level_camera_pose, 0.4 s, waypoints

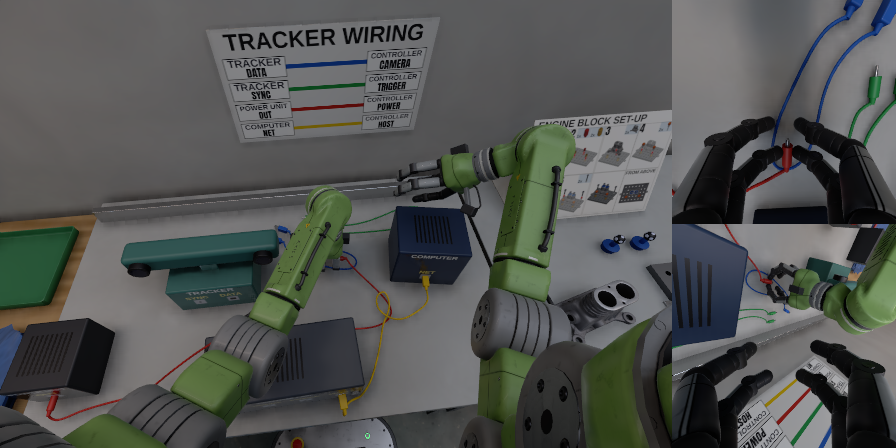R 157 538 473, -73 64 23, -68 -67 -31, 59, tips 18 -37 147, 18 38 147, -18 21 147, -18 -22 146. L -19 775 428, -1 100 9, 2 -9 100, 20, tips 18 18 146, 18 -18 147, -18 -8 145, -18 17 146. Base. Head -6 55. Camera 1667, 0 82 57, 100 0 0
R539635368427564523432433469059t500500500i500500500m500500500r500500500 L495694357499600509502491600020t500500500i500500500m500500500r500500500 B500500500 E500500

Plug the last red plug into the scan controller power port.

L502691359510599513441495581020i500501500m501505499r499497499 B500499500
